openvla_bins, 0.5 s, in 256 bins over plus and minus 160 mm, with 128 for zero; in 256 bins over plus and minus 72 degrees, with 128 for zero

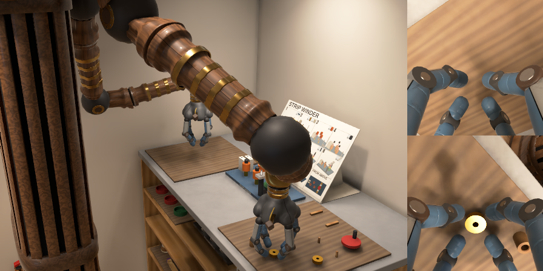R 209 332 1319, 1 93 36, -44 -32 84, 45, tips 0 -32 179, 33 0 179, 0 32 179, -33 0 179. L -25 22 1924, 1 93 36, -75 24 -61, 33, tips 0 26 178, 27 0 179, 0 -26 178, -27 0 179. Base. Camera 826, -1 -93 -36

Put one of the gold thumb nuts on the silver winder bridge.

128 135 130 128 128 128 31 128 135 128 120 128 128 128 122 128 135 128 128 128 128 128 128 128 128 43 128 128 128 128 128 128 128 128 128 128 128 128 128 128 128
